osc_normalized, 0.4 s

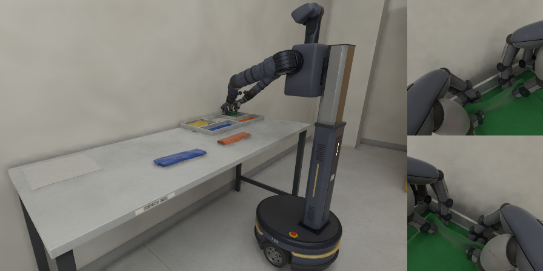R 715 -138 839, -1 38 -92, 97 24 9, 1, tips 17 42 122, 23 58 125, 6 57 124, -10 42 57, -22 41 52. L 708 -64 839, 7 -38 -92, -100 4 -9, 1, tips 16 -42 122, 23 -58 125, 6 -57 124, -10 -42 57, -22 -42 52. Base. Camera -582 1324 1211, 73 -62 -29, -65 -76 0

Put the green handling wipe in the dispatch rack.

[-0.028, 0.002, 0.000, 0.000, 0.000, 0.000, 0.31, -0.008, -0.114, 0.015, 0.002, 0.069, 0.003, 0.000, 0.073, 0.007, 0.000, -0.002, 0.031, 0.000, -0.006, 0.020, -0.026, -0.001, -0.001, 0.000, 0.000, 0.000, 0.31, -0.002, 0.111, 0.021, 0.002, -0.072, 0.006, 0.000, -0.068, 0.012, 0.001, 0.005, 0.046, 0.000, 0.003, 0.012, 0.000, 0.000, 0.000]
